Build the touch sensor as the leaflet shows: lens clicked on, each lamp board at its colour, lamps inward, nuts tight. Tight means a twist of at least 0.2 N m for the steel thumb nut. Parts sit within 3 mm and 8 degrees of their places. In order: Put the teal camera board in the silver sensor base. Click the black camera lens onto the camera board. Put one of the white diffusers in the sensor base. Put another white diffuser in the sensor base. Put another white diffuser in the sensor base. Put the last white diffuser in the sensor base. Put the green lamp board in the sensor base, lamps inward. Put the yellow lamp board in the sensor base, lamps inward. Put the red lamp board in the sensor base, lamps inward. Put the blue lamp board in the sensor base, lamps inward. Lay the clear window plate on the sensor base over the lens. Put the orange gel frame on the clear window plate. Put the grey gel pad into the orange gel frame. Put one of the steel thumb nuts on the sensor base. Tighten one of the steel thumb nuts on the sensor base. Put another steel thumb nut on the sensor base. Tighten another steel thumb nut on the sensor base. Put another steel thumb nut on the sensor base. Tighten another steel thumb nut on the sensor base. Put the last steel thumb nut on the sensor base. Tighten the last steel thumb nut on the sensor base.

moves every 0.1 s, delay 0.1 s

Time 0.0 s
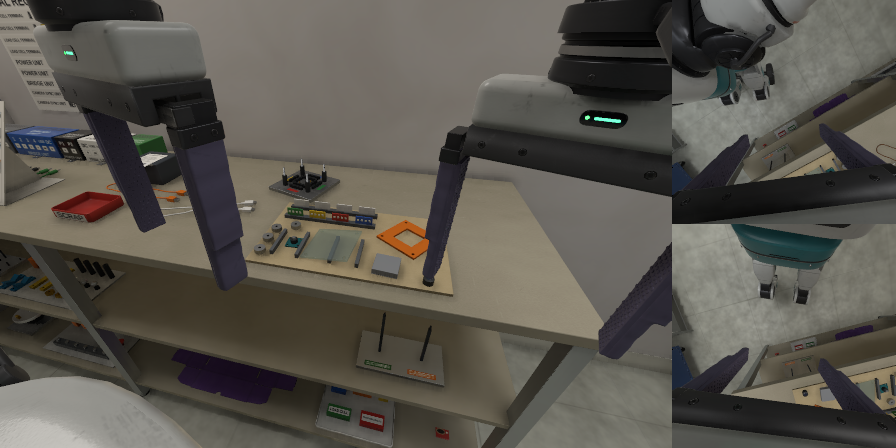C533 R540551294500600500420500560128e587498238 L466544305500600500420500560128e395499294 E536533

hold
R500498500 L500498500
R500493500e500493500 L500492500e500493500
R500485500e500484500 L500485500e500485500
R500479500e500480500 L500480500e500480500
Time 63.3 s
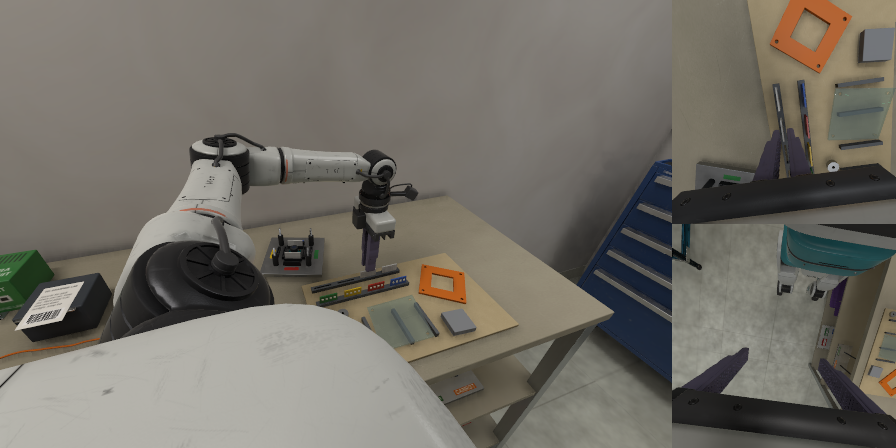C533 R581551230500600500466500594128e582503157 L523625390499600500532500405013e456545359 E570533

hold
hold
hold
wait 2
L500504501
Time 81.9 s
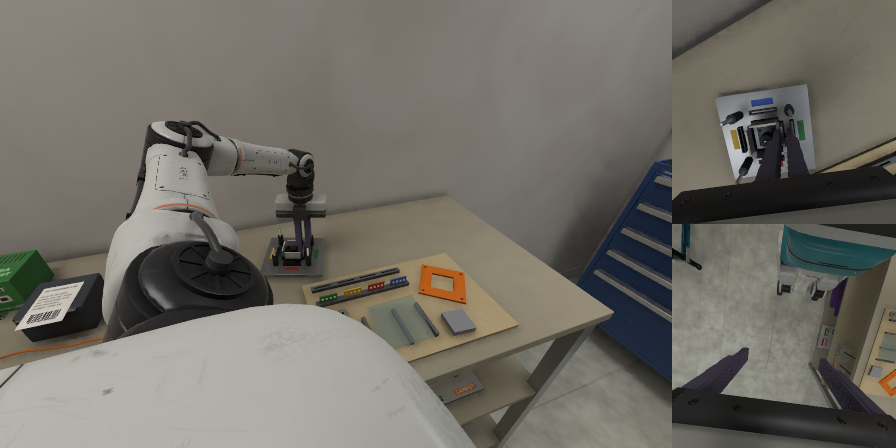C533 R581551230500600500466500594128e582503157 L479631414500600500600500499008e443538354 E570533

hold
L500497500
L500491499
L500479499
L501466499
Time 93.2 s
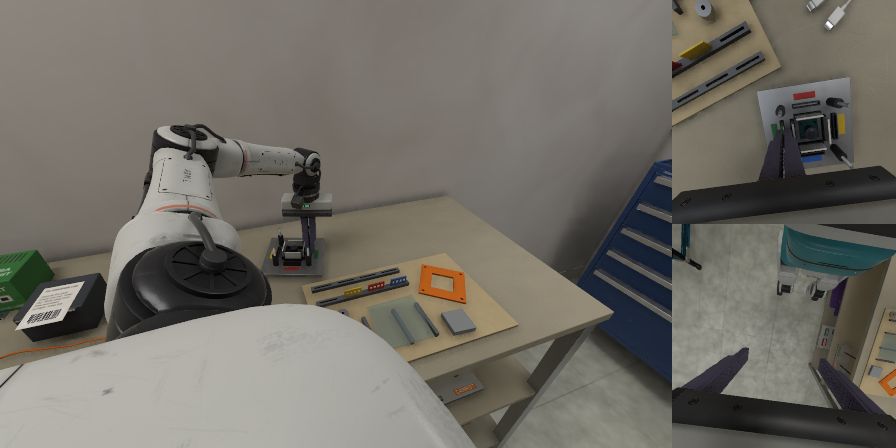C533 R581551230500600500466500594128e582503158 L483631415500600500400500501004e444540355 E570533

hold
hold
hold
L500496501
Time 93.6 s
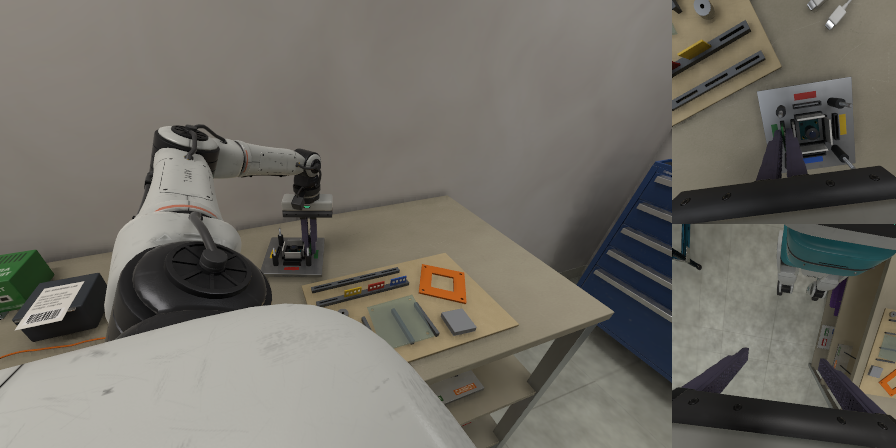C533 R581551230500600500466500594128e582503157 L483631415500600500400500501008e445540355 E570533

L500490501
L500479501
L500465500
L500462498500496500506e491498496
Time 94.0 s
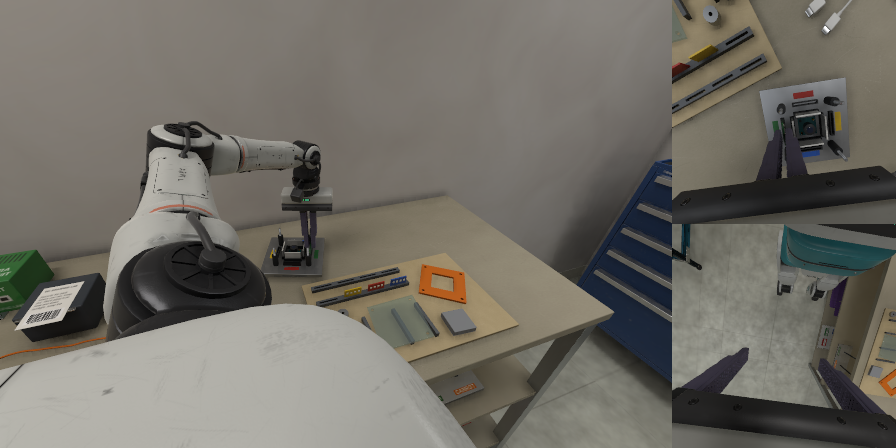C533 R581551230500600500466500594128e582503157 L483624415500600500400500501008e443539354 E570533

L502470494500489500500
L506480490499484500500
L508486487499482500500
L510491485500481500500
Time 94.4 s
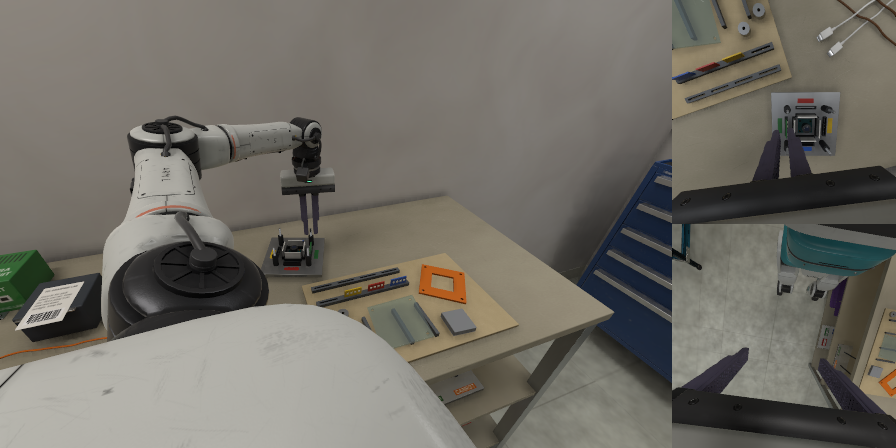C533 R581551230500600500466500594128e582503157 L485612412500600500401500483014e440538352 E570533

L511494483500481500500
L512497482499481500500
L513498482499482500500
L513499482500482500500
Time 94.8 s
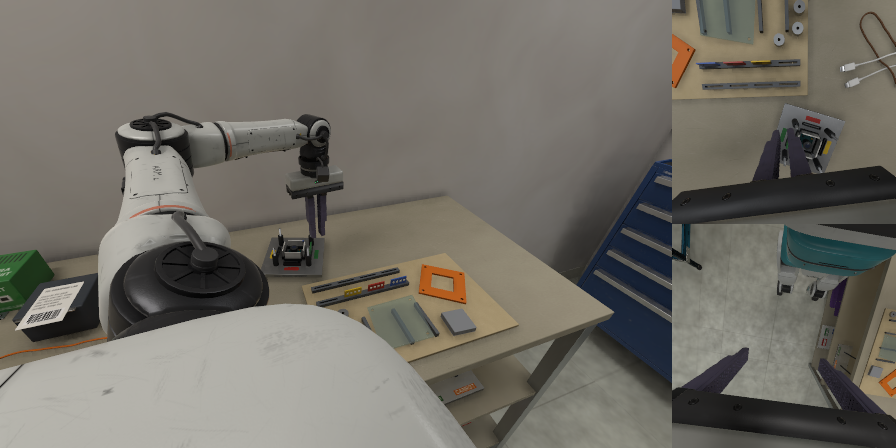C533 R581551230500600500466500594128e582503157 L490610404500600500411500455014e437536351 E570533

L513500483500481500500
L513500483499481500500
L512500483499482500500
L512500482500482499500e499503500
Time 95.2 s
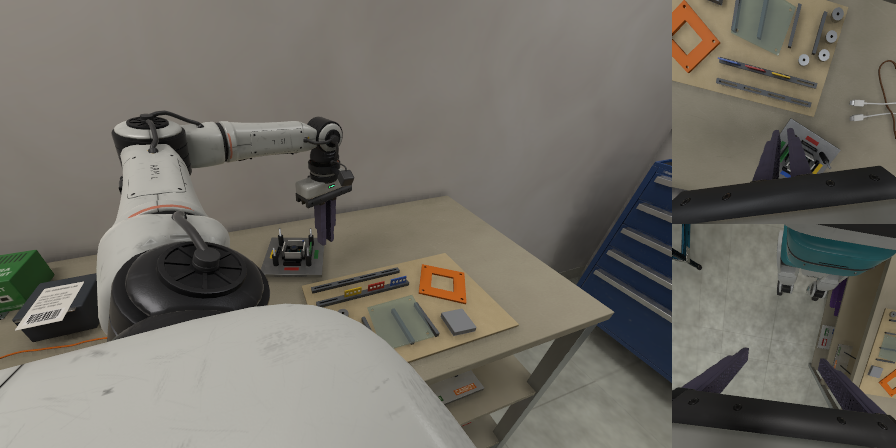C533 R581551230500600500466500594128e582503157 L496609397499600500427500432014e437535351 E570533

L513500482500481499500
L513500482500481500500
L513501482499481500500
L513501483499482500500
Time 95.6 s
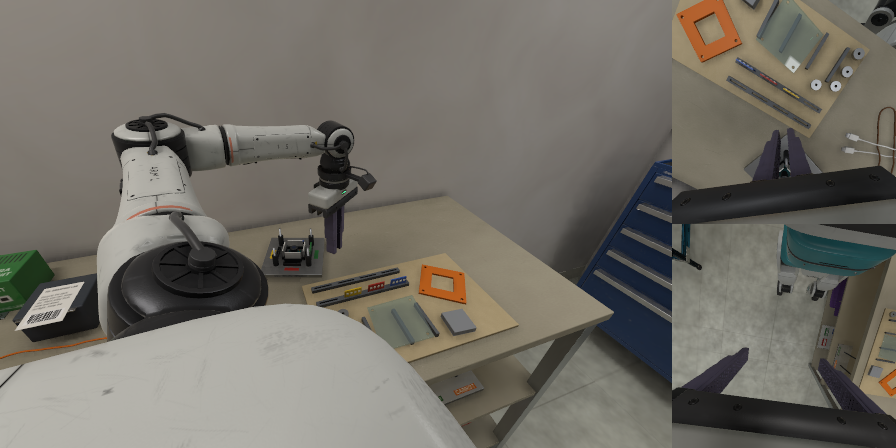C533 R581551230500600500466500594128e582503157 L501610388500600500449500414014e437536351 E570533

L513502483500482500500
L512503483500481500500
L512505484500481499500
L511508485500482499500
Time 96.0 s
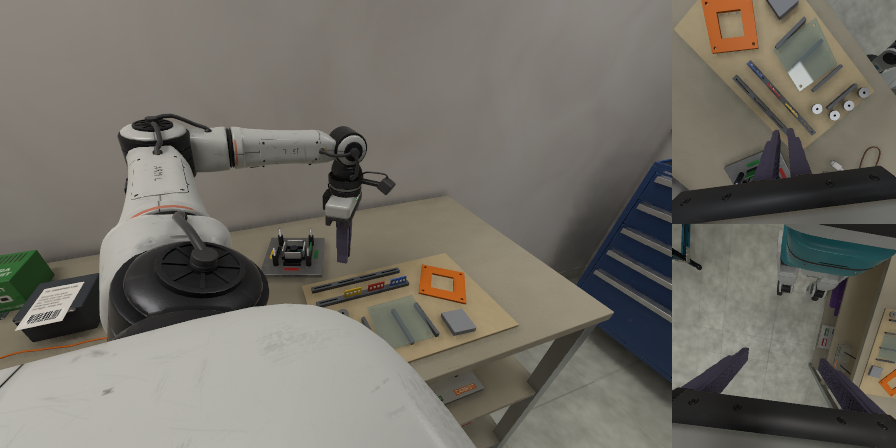C533 R581552230500600500466500594128e582503157 L507611381500600500476500403014e438536351 E570533

L510512486499482500500
L509515489499481500500
L507518492500481500500
L504519494500482500500
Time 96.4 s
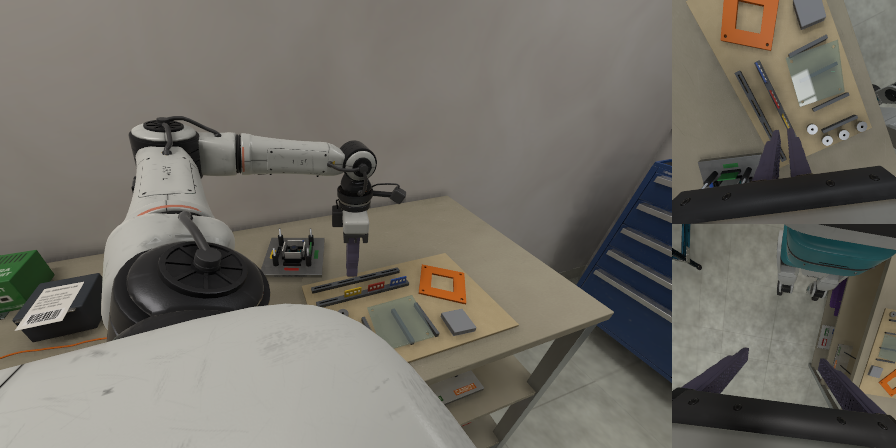C533 R581552230500600500466500594128e582503157 L511616375500600500505500400014e440537353 E570533

L502519495500483500500
L501516497500486500500
L500511499500491499500
L500505500500495499500
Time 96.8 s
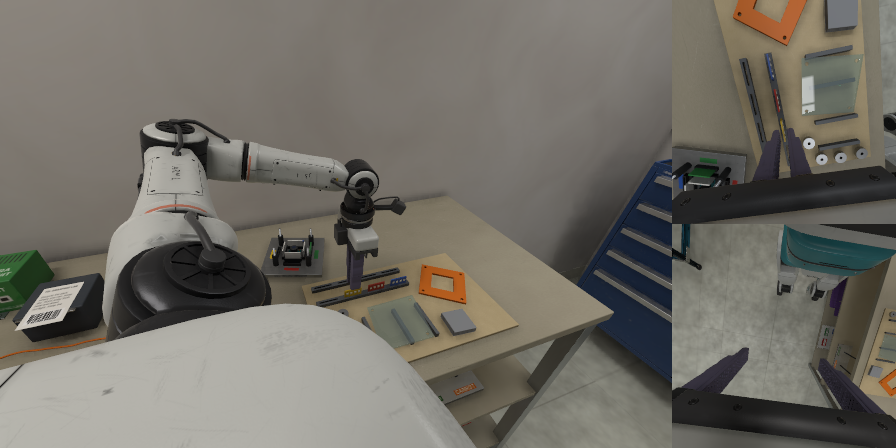C533 R581552230500600500466500594128e582503157 L512624374500600500528500404014e442538354 E570533

hold
hold
L500500500
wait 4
L500504501
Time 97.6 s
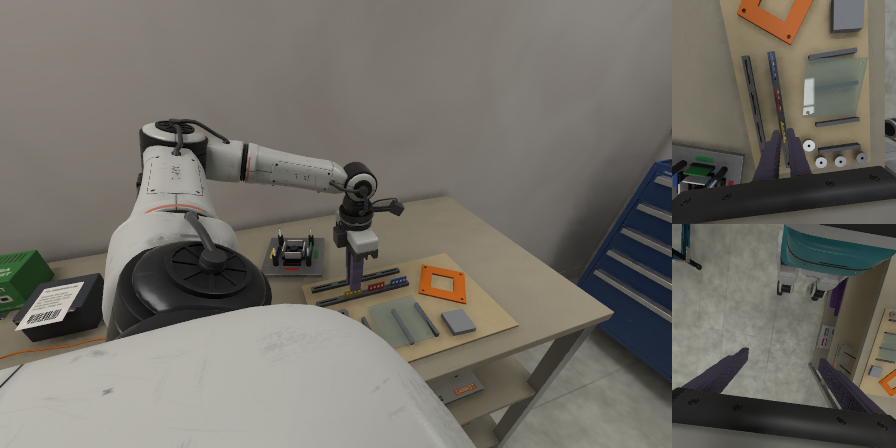C533 R581552230500600500466500594128e582503157 L512625374500600500531500405014e442538354 E570533

L499509502
L500512501
L501513501
L501512501
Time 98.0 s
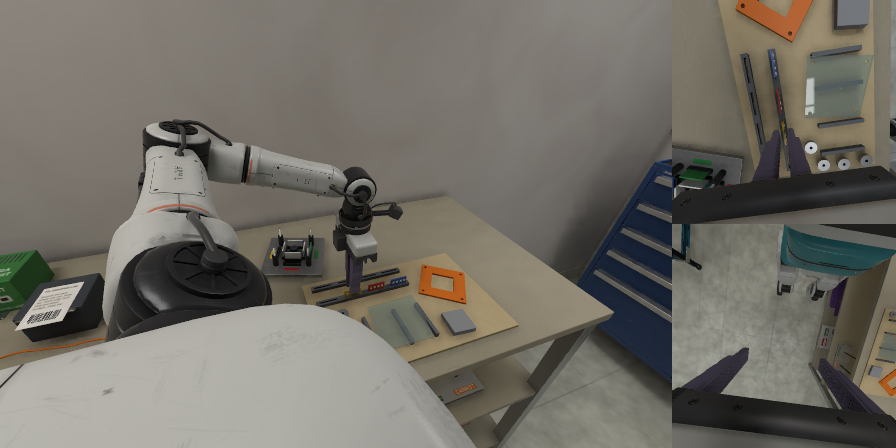C533 R581551230500600500466500594128e582503157 L512628374500600500531499405014e443538354 E570533

L499509500
hold
hold
hold
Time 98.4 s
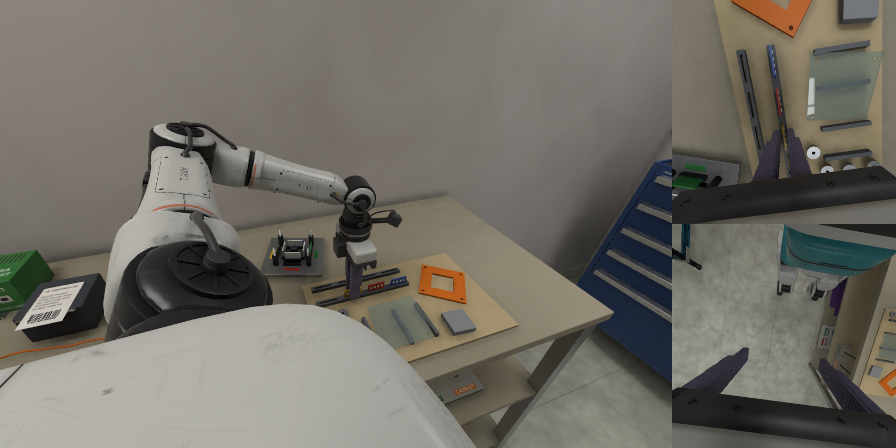C533 R581552230500600500466500594128e582503157 L512632374500600500531499405014e444539355 E570533

L501500500500500500486
L501501500
hold
hold
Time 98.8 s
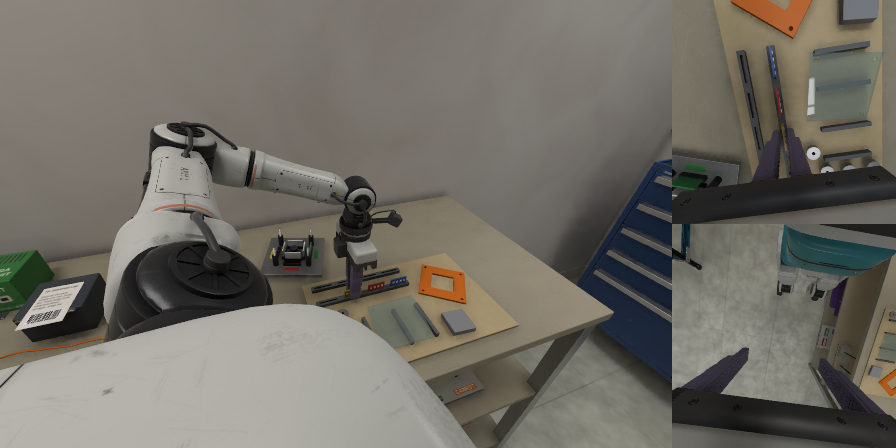C533 R581552230500600500466500594128e582503157 L512632374500600500531500405014e444539355 E570533

hold
hold
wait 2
L500493500
L500484500
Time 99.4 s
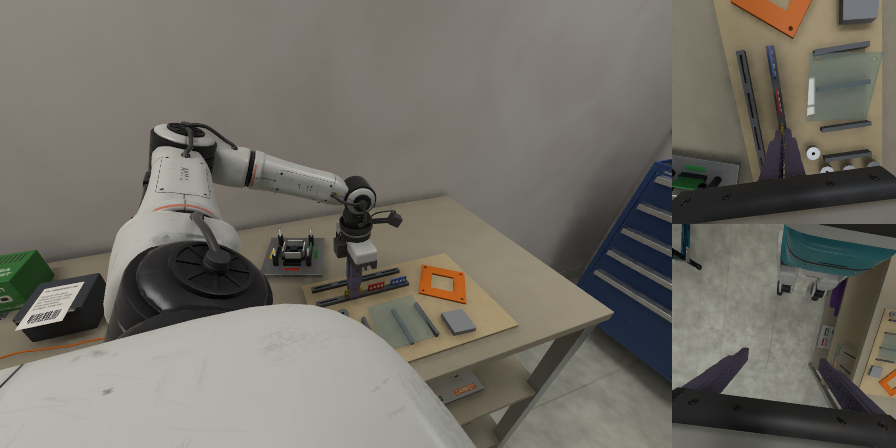C533 R581552230500600500466500594128e582503157 L512632374500600499531499405004e444539355 E570533

L499472501500497500500
L498464502500493500500e489499495
L494461504500487500500
L488463508501483499500
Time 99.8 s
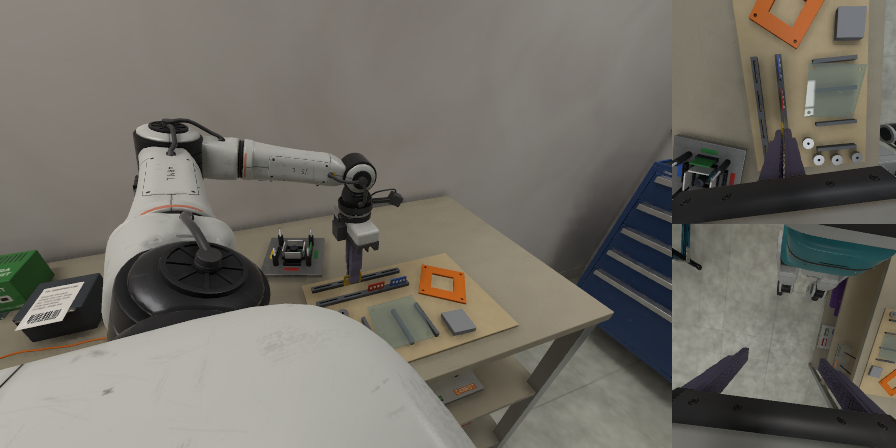C533 R581552230500600500466500594128e582503157 L511618375501600500538500408004e441537353 E570533

L480470514501482499500
L474479519500481499500
L471489522500481499500
L469496523501481499500
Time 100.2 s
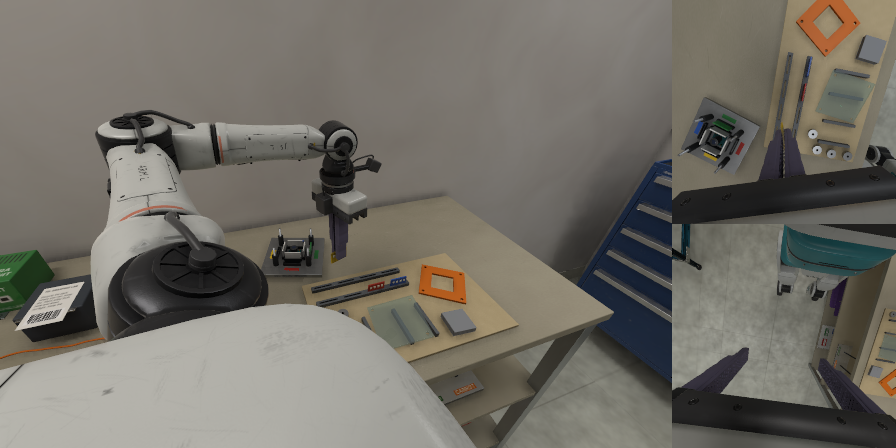C533 R581551230500600500466500594128e582503157 L502607382503600502563500422004e434535349 E570533

L467500524502481499500
L467501526502482499500
L466502527502482500500e491498492
L466501527502481500500e492500493
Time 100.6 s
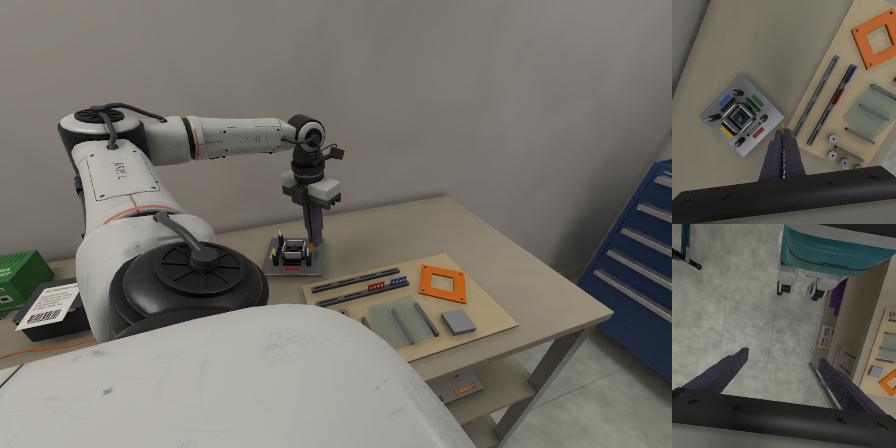C533 R581551230500600500466500594128e582503157 L487606393504600504582499443004e427531344 E570533

L467500527502481499500e494500495
L467499527502481500500e496498496
L466500526502481500500e498499498
L467502525502482500500e499500499
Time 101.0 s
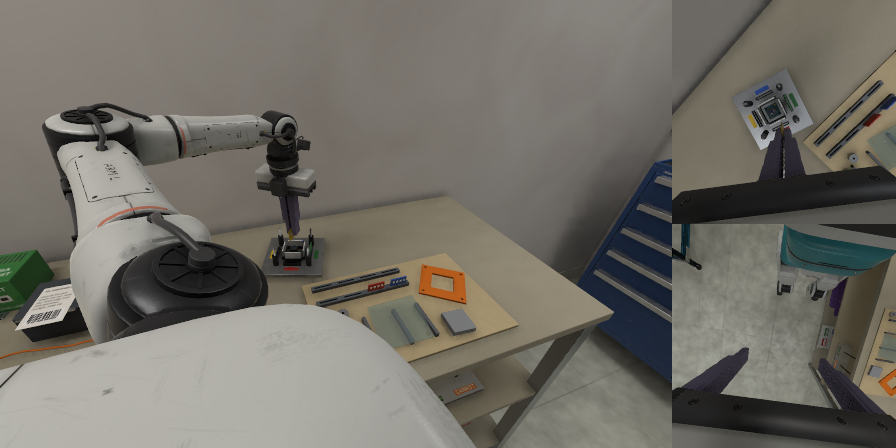C533 R581551230500600500466500594128e582503157 L472606405503600507595500470004e425531341 E570533

L470510523502482500500e501503502
L474522519502483501500
L484534511502488500500
L493540503501495500500
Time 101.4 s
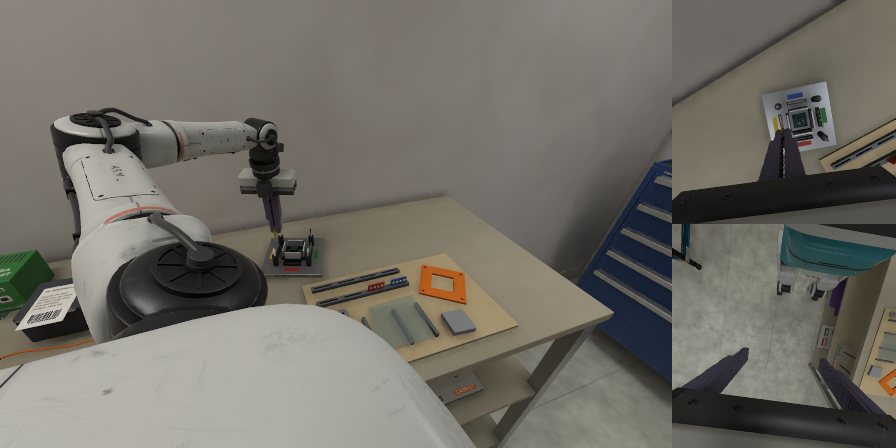C533 R581551230500600500466500594128e582503157 L460614414501600510600500496004e425533342 E570533

L498533499
L500521499
L500509499
hold
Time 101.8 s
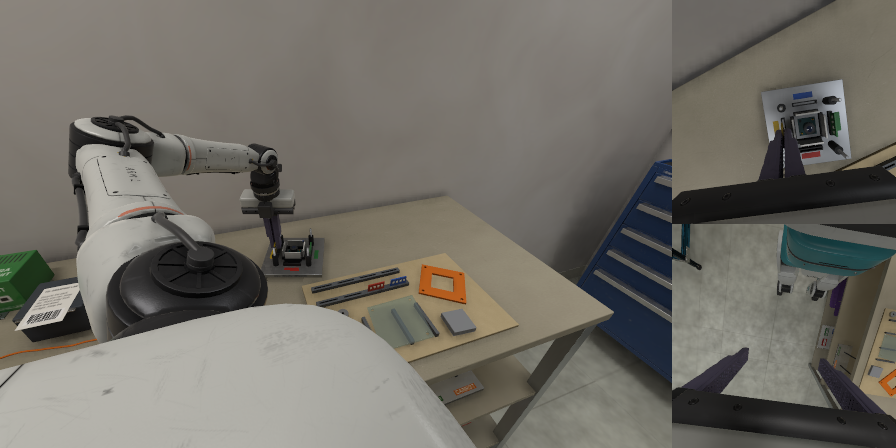C533 R581552230500600500466500594128e582503157 L459626414500599510600500498004e427534344 E570533

L499500500
hold
L500500500500499500500
hold
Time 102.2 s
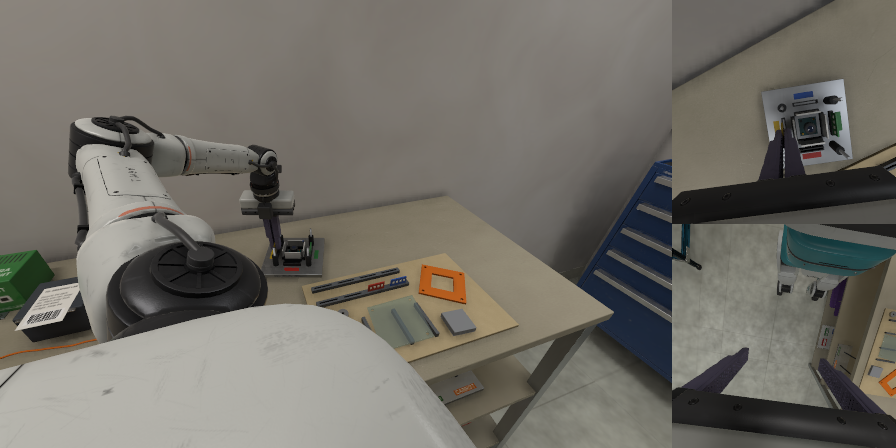C533 R581552230500600500466500594128e582503157 L459626414500599510600500499004e427534344 E570533

hold
L501502502
L502504504
L502504504
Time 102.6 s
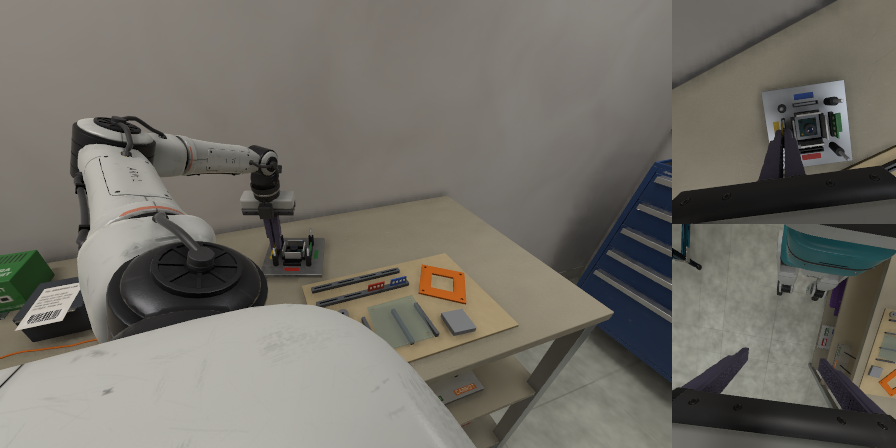C533 R581552230500600500466500594128e582503157 L459627415500599510600500499004e427534344 E570533

L502503501
L501502500
L501502499
L501501498
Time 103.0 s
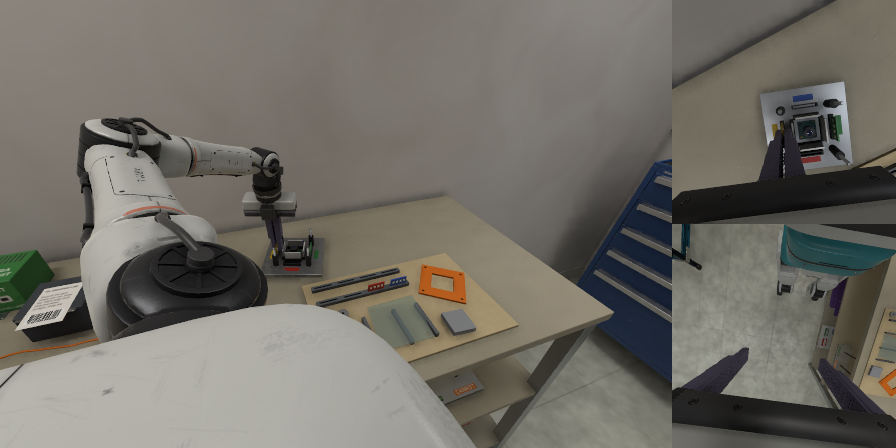C533 R581552230500600500466500594128e582503157 L460628415500599510600500499004e428535345 E570533

L501501497
L501501498499500500500
L501501499497500500500
L501503500494499500500
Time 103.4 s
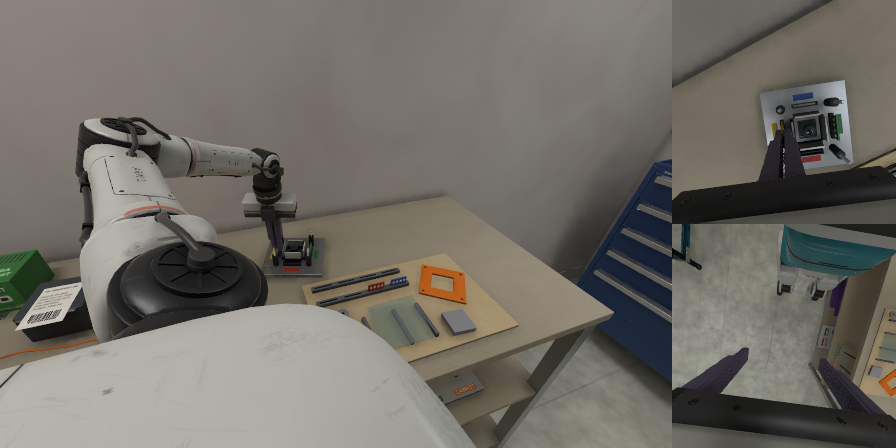C533 R581552230500600500466500594128e582503157 L460628415500600510600500499004e428535345 E570533

L501506500493499500500
L501508501495500500500
L502508501496500500500
L502505501
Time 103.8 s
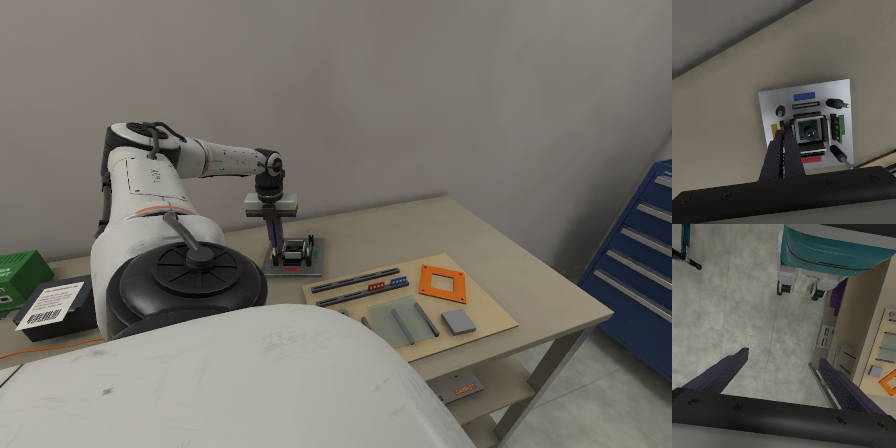C533 R581552230500600500466500594128e582503157 L460631415500600501600500500004e433537348 E570533

hold
hold
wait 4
L502504501500500499514
L502504501500500499506
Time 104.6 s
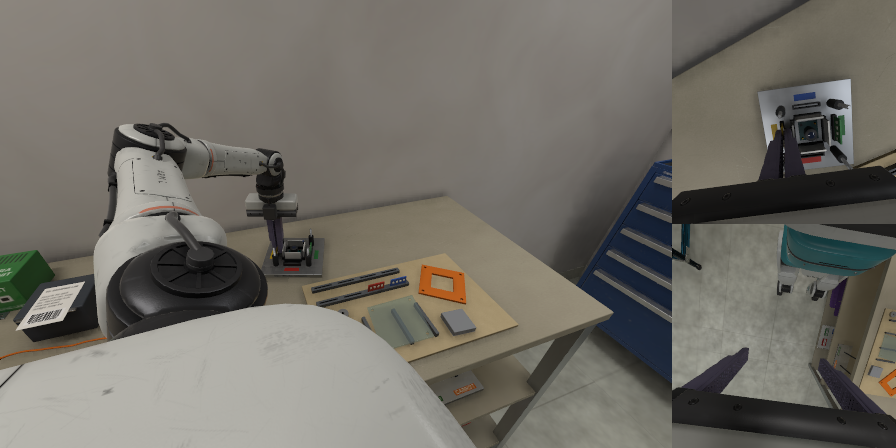C533 R581552230500600500466500594128e582503158 L460631415499600500600501500004e434538350 E570533

hold
hold
L504499500
L503492500
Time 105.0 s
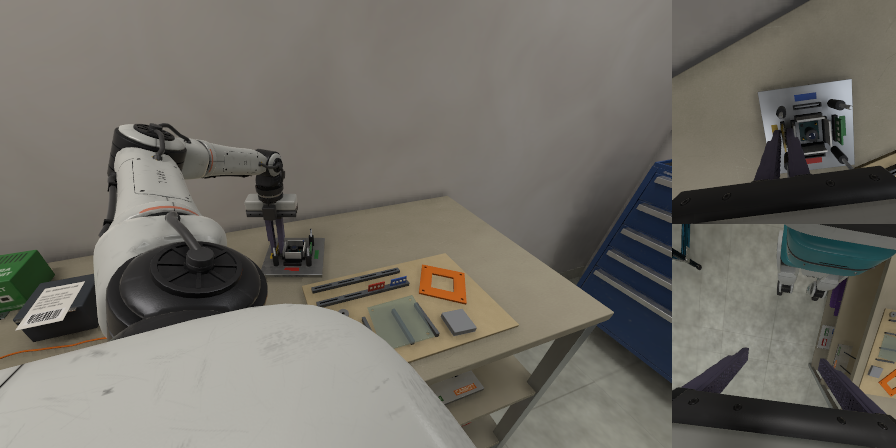C533 R581551230500600500466500594128e582503157 L460631415500600500600500500009e434538349 E570533

L501478499
L501464499e491497494
L505459497500504500505
L513462493500510500500
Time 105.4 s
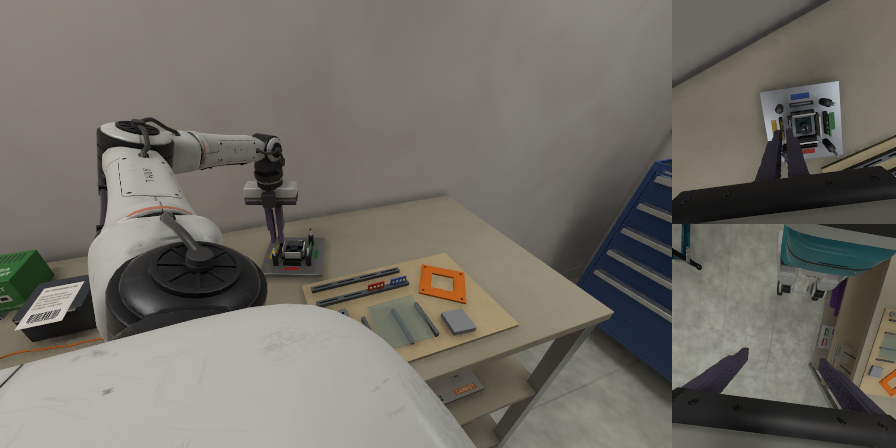C533 R581551230500600500466500594128e582502157 L461619415500600501600500499009e432536348 E570533

L523472488499515500500
L531486483499517500500
L537496480500518500500
L538499478500518500500
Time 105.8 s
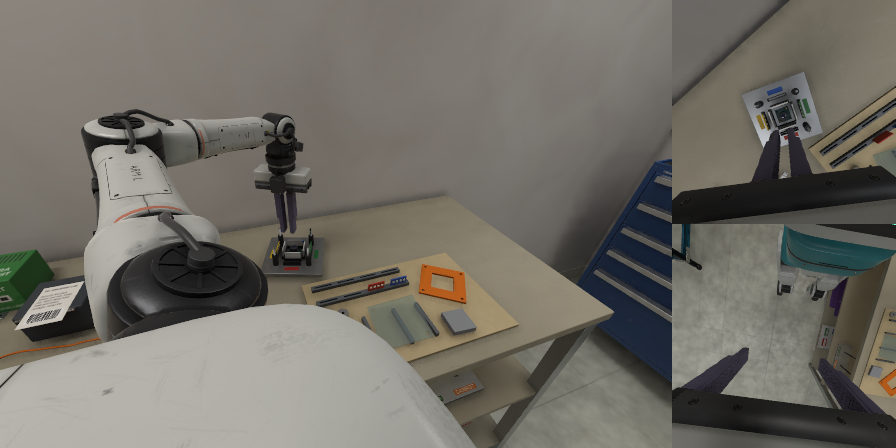C533 R581551230500600500466500594128e582502157 L472609409500600500597500476014e430534346 E570533

L538500477499518500500
L540500477499518500500e509506507
L540501479500518500500e512507509
L538501481500518500500e513507509
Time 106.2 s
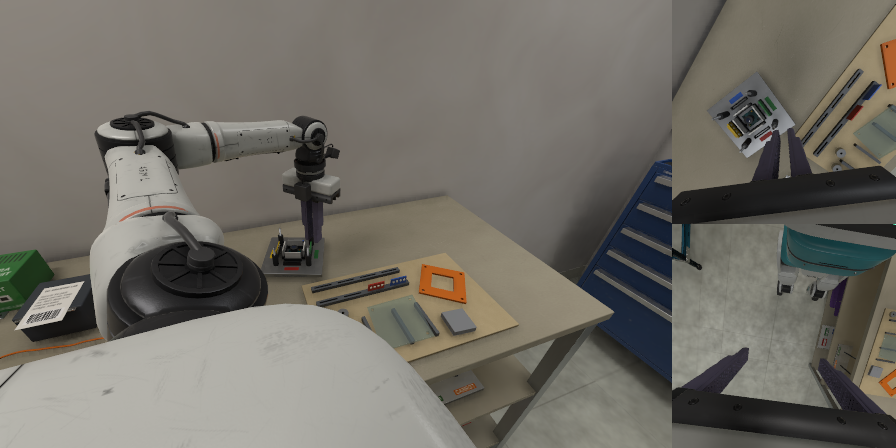C533 R581551230500600500466500594128e582503157 L490609399500600501587501450014e433535348 E570533

L537501481499518499500
L538500482499517499500
L539501481500517500500
L540501479500518500500
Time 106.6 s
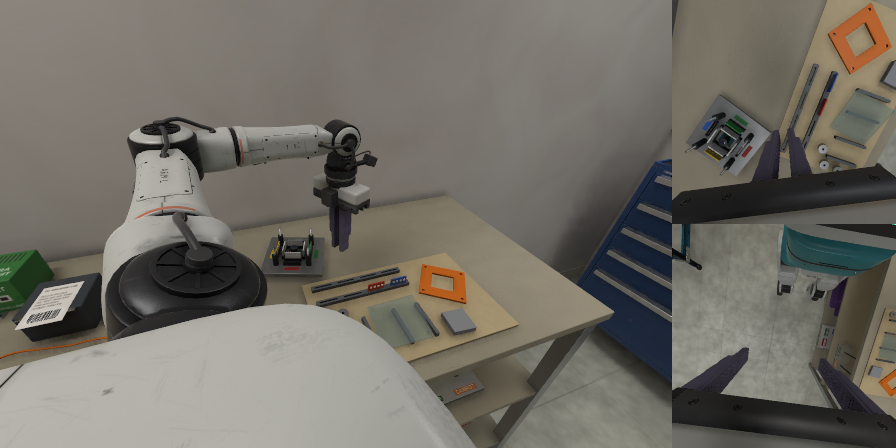C533 R581551230500600500466500594128e582503157 L506610390500600500570500428014e440538353 E570533

L539505478500518500500
L537513479499518500500
L529523483499517500500
L518531489500516499500
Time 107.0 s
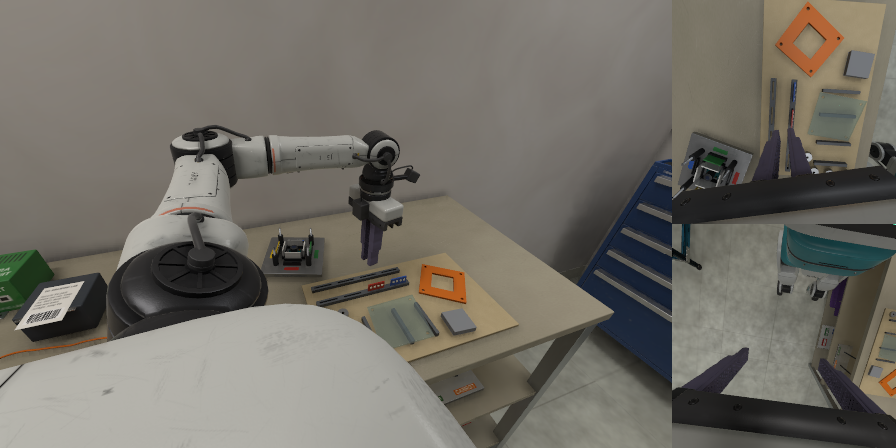C533 R581551230500600500466500594128e582503157 L523614381499600500547500412014e451542358 E570533

L509529494500513499500
L503520498500509499500
L501510500500505500500
L500503500
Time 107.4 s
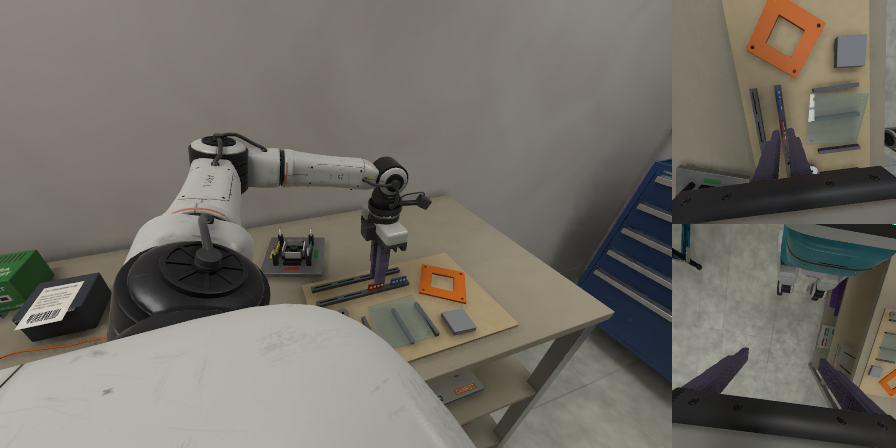C533 R581551230500600500466500594128e582503157 L527625379500600500531500405014e455544359 E570533

hold
hold
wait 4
L499504500500499500500
L499508501
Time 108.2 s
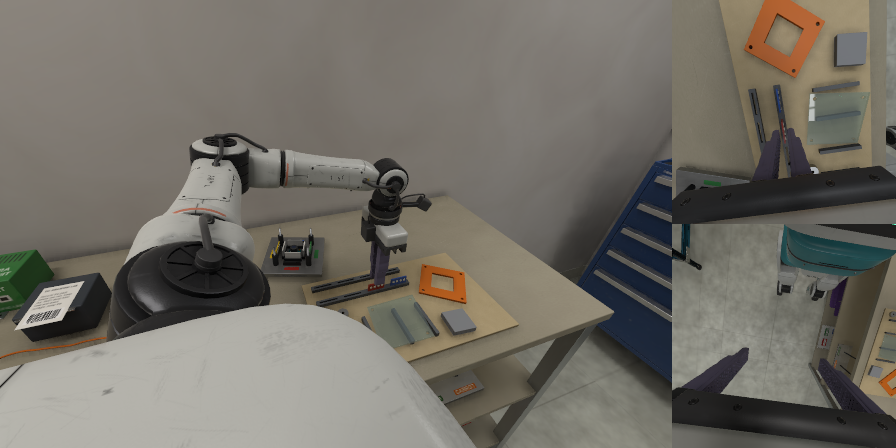C533 R581551230500600500466500594128e582503157 L527625379500600500530500405014e456545359 E570533

L500511501
L500513499
L500512499
L501509500
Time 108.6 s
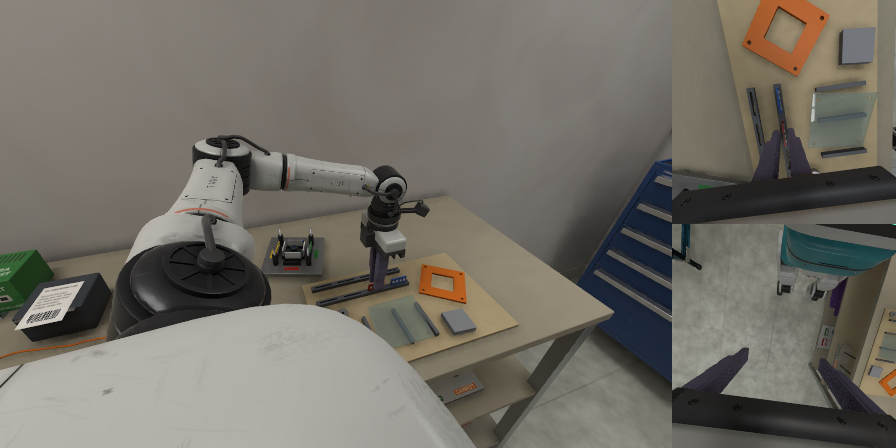C533 R581551230500600500466500594128e582503157 L526629379500600500531500405014e456545359 E570533

hold
L500501501
L500500501500500499486
hold
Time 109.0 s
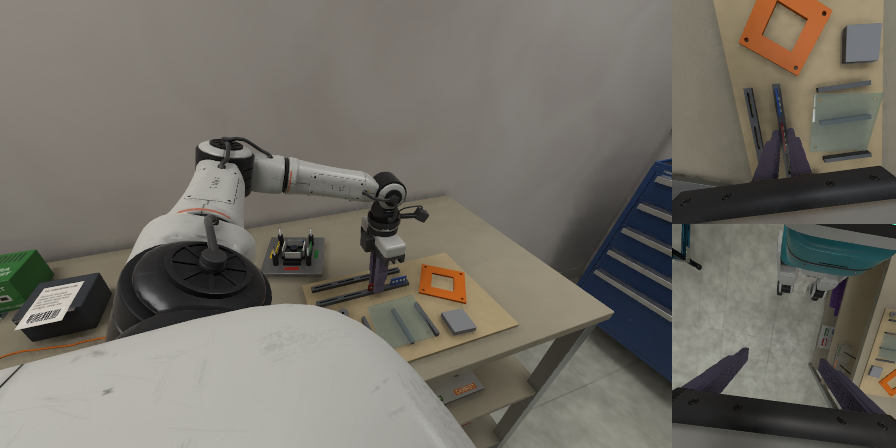C533 R581551230500600500466500594128e582503157 L527632379500600500531500405014e457546359 E570533

hold
hold
hold
hold
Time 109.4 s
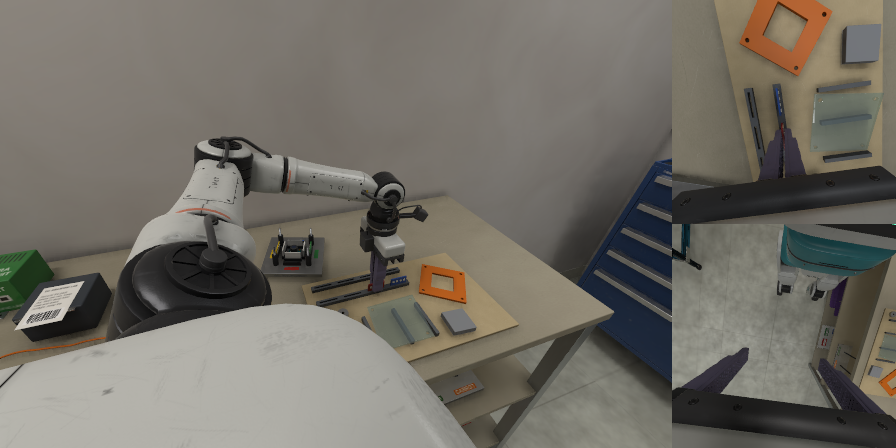C533 R581551230500600500466500594128e582503157 L527632379500600500531499405004e456546359 E570533

hold
hold
L499494500
L499486500500499500500
L498477500501496500500
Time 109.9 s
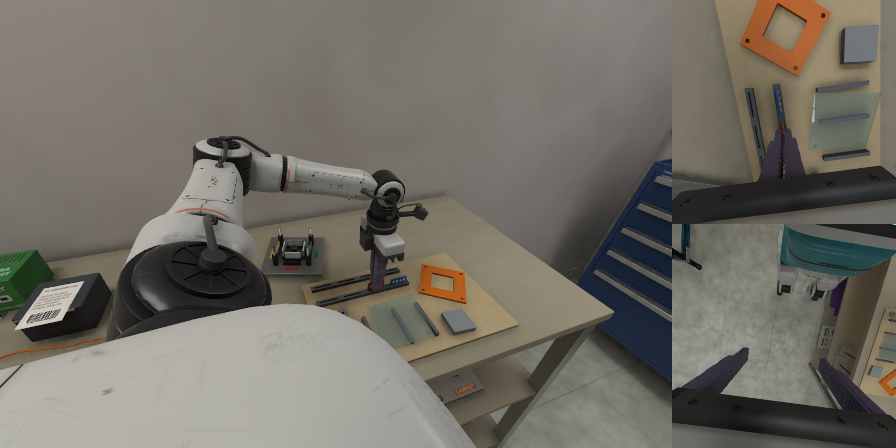C533 R581551230500600500466500594128e582503157 L526630379501600499531499405004e456545359 E570533

L498472500500493500500
L498476501500488500500
L498482501500484500500
L497484502500482500500
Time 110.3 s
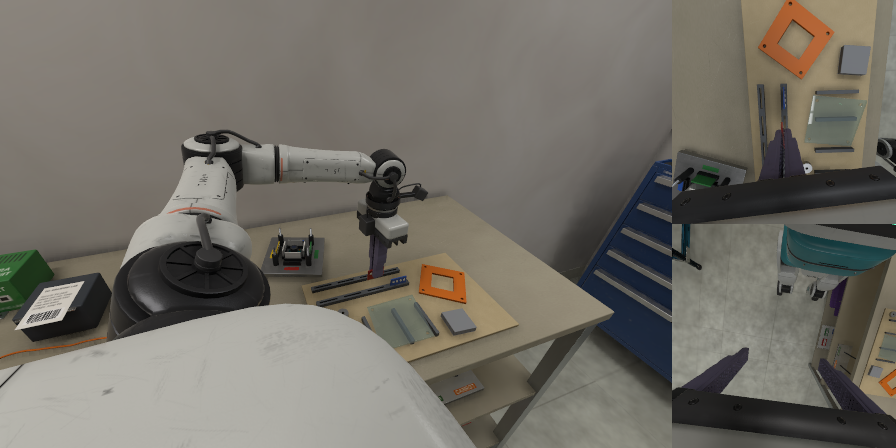C533 R581551230500600500466500594128e582503157 L526619379501600500545500411004e454543358 E570533

L496484503500481500500
L494484504500481499500
L492486504500482499500
L490488504500482500500
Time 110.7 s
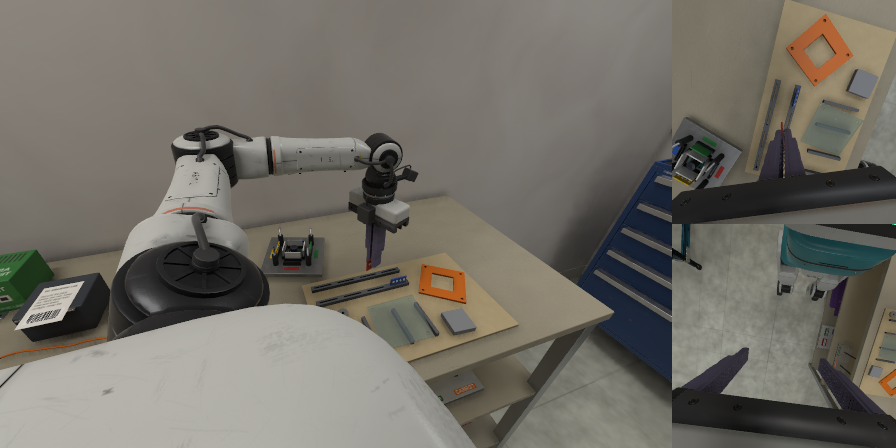C533 R581551230500600500466500594128e582503157 L523612380502600501569499427004e451542358 E570533

L490489504501482500500
L489491505501482500500
L487493506501482500500
L487495506500481500500
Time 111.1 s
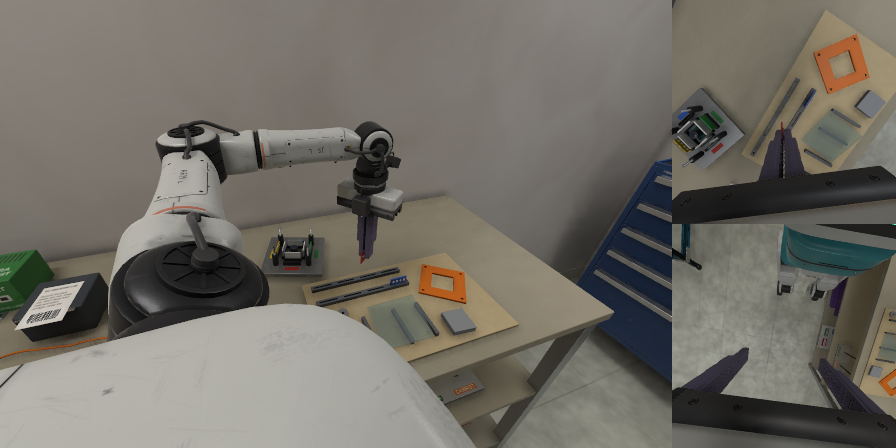C533 R581551230500600500466500594128e582503157 L519608383502600502586500449004e447540356 E570533

L486496507500481500500e491499497
L486497507501482500500e491500496
L485498508501482500500
L485500507501482500500
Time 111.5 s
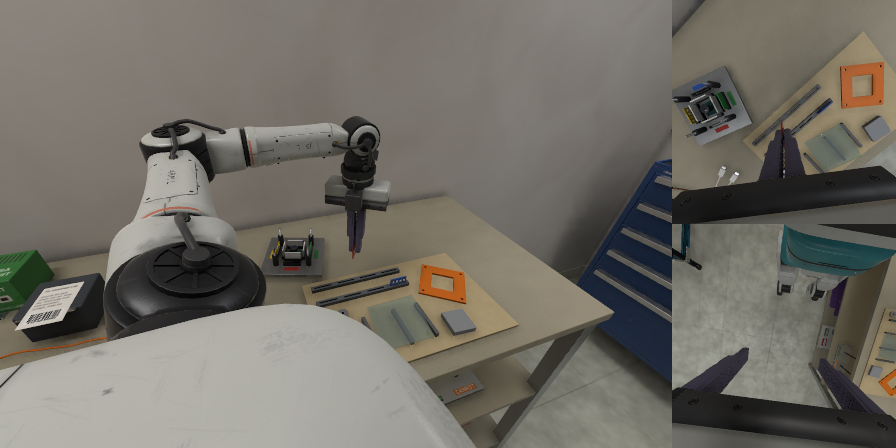C533 R581551230500600500466500594128e582503157 L512606385501600504597500476004e443539354 E570533

L486500507501482500500
L486501507501482500500
L485500507501481500500
L484500507500481500500
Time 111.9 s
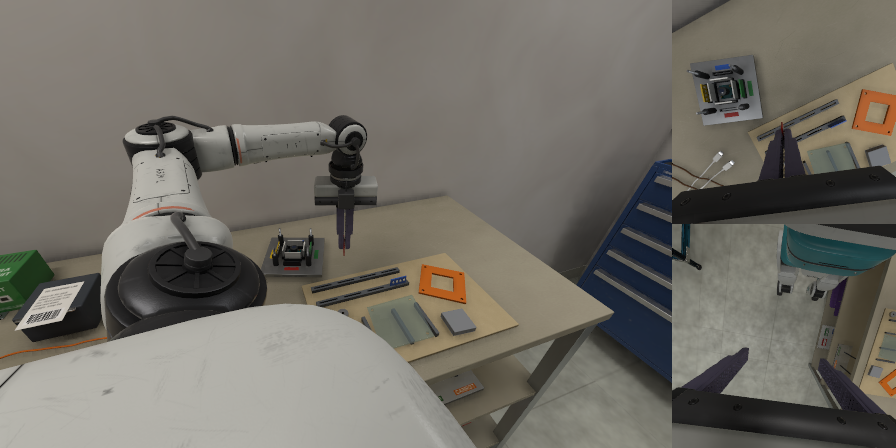C533 R581551230500600500466500594128e582503157 L506606389500600505600500505004e439538352 E570533

L484500507500482500500
L485500506501482501500
L486500506501482501500
L485499507501482500500
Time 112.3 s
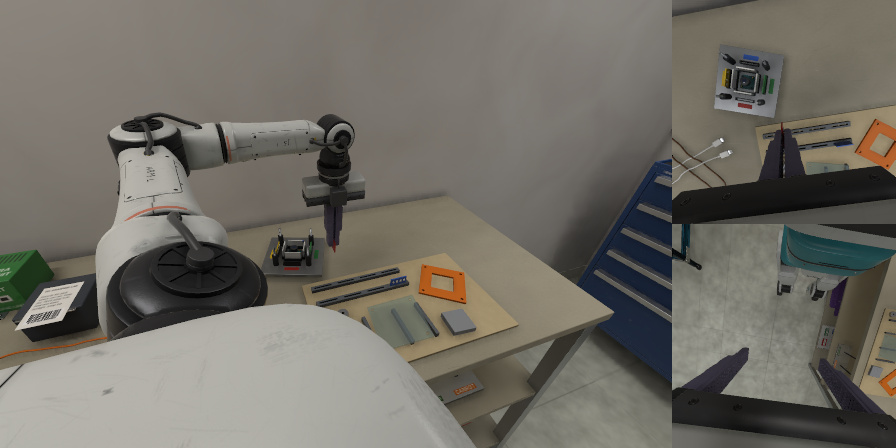C533 R581551230500600500466500594128e582503157 L499606392498600506594500533004e436536350 E570533

L485499507501482500500e495501497
L484500507500482501500
L483500507500481501500
L483500506501481501500
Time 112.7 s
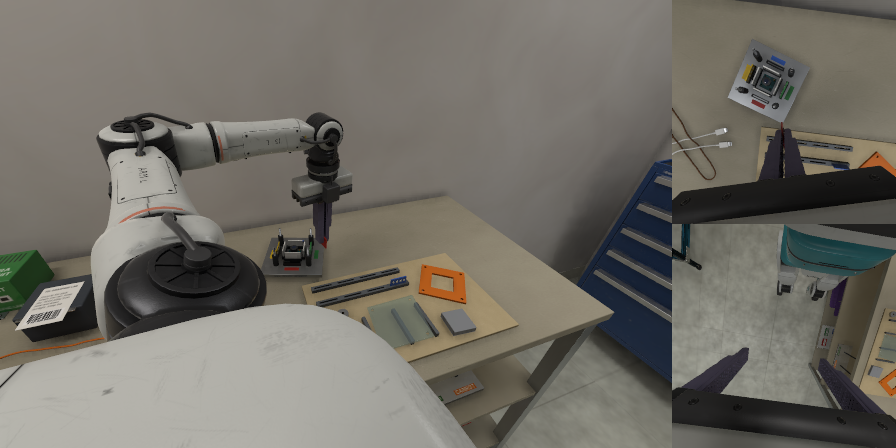C533 R581551230500600500466500594128e582503157 L492606395496600505581500558004e434536349 E570533

L484500506501482500500
L485500507501482500500
L485501508500482501500
L484501507500482501500
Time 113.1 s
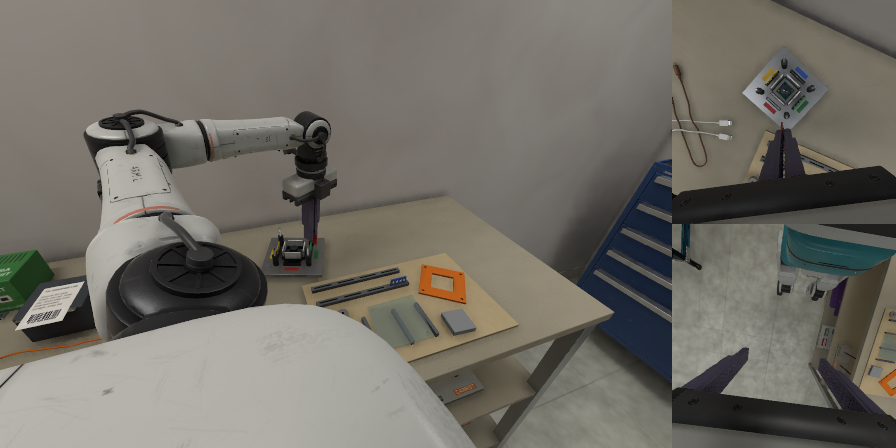C533 R581551230500600500466500594128e582503157 L485606398494600505561500579004e431534347 E570533

L484500506501482501500
L483502506501482501500e497501498
L484504507500481501500e498504499
L487507507500481501500e500501500
